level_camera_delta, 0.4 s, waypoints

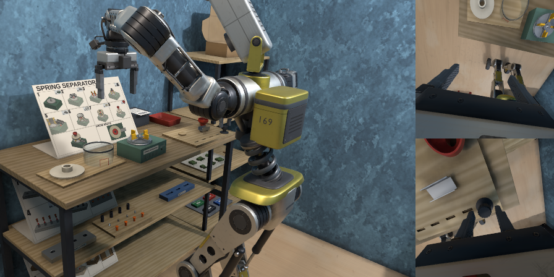R 128 515 1722, 1 100 0, 75 -1 66, 45. L -257 241 1062, 0 100 0, 62 0 79, 110. Base. Camera 573, 3 33 94, 100 -8 0

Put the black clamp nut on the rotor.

R501514499500501500503 B500500500
